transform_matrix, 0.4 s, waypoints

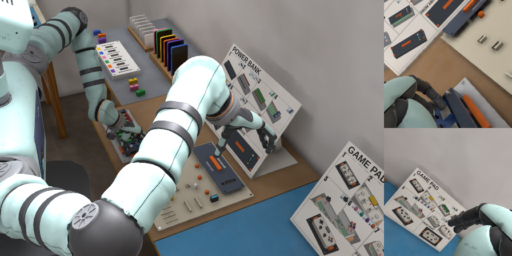R 478 -222 489, 0 0 -100, 100 0 0, 81, tips 13 -10 103, 18 89 104, 3 89 105. L 326 364 16, 0 -3 -100, -97 -23 1, 22, tips 13 -16 91, 14 -62 91, 6 -38 52. Base. Camera 217 -818 1064, 20 75 -63, 97 -24 2
right matrix: 0.000 1.000 0.002 0.478 1.000 0.000 0.002 -0.222 0.002 0.002 -1.000 0.489; gripper: 0.081; thumb: 0.013 -0.010 0.103; index: 0.018 0.089 0.104; middle: 0.003 0.089 0.105
left matrix: 0.229 -0.973 0.000 0.326 -0.973 -0.229 -0.033 0.364 0.032 0.008 -0.999 0.016; gripper: 0.022; thumb: 0.013 -0.016 0.091; index: 0.014 -0.062 0.091; middle: 0.006 -0.038 0.052
base: 0.000 0.000 0.000

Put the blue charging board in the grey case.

left gripper: 0.026; thumb: 0.012 -0.013 0.091; index: 0.014 -0.065 0.091
